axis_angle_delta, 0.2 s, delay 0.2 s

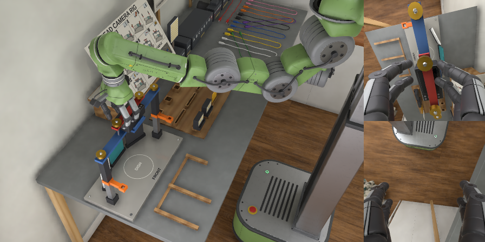R 84 -368 70, 0 0 -100, 98 17 0, 126, tips 18 -74 147, 18 74 147, -18 74 147, -18 -74 147. L 572 486 325, 0 0 -100, 97 -22 0, 44, tips 19 30 146, 18 -30 146, -18 -29 147, -18 29 147. Base. Camera 83 1096 1133, 29 -61 -73, -90 -43 0

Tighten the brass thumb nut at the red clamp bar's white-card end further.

right position: 0.0 0.0 0.0; middle: 0.0 0.0 0.0; ring: 0.0 0.0 0.0
left position: 0.0 0.1 -0.1; rotation: 0.03 -0.07 -1.00 4.3; gripper: 2.6; thumb: 0.0 -1.0 0.0; index: 0.0 1.0 0.0; middle: 0.0 1.0 0.0; ring: 0.0 -1.0 0.0
base: 0.0 0.0 0.0
